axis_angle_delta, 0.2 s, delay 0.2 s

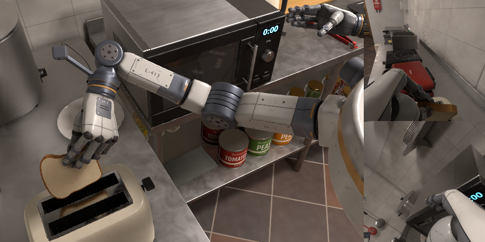R 434 -41 369, 1 100 -1, 100 -1 3, 96, tips 15 -12 123, 21 106 124, 4 106 125, -13 107 122, -28 104 102. L 327 645 310, -11 66 -74, 99 -2 -17, 0, tips 14 -37 125, 24 -50 125, 7 -51 126, -10 -41 61, -21 -40 55. Camera -160 664 872, 61 -34 -72, -48 -88 1

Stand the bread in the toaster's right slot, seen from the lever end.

right position: 0.0 0.0 0.0
left position: 0.4 0.0 -2.7; thumb: 0.2 -0.8 -0.2; index: 0.0 0.3 -0.1; middle: 0.0 0.3 -0.1; ring: 0.0 0.0 0.0; little: 0.0 0.0 0.0
